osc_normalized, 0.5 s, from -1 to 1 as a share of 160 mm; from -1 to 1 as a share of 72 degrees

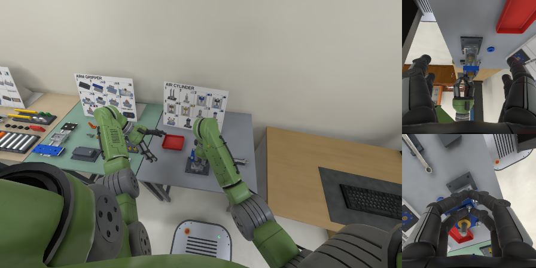R 427 43 164, 0 1 -100, -90 44 0, 0, tips 19 -6 146, 18 5 145, -18 8 146, -18 -9 146. L 449 281 202, 0 -65 -76, 100 0 0, 126, tips 18 74 147, 18 -74 147, -18 -74 147, -18 74 147. Base. Camera 104 12 831, 58 8 -81, 14 -99 0

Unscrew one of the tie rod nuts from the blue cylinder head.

[0.037, -0.011, 0.000, -0.004, -0.005, 0.283, 1.00, 0.000, 0.000, 0.000, 0.000, 0.000, 0.000, 0.000, 0.000, 0.000, 0.000, 0.000, 0.000, 0.000, 0.000, 0.000, 0.000, 0.000, 0.000, -1.00, 0.000, 0.000, 0.000, 0.000, 0.000, 0.000, 0.000, 0.000, 0.000, 0.000, 0.000, 0.000, 0.000, 0.000, 0.000]
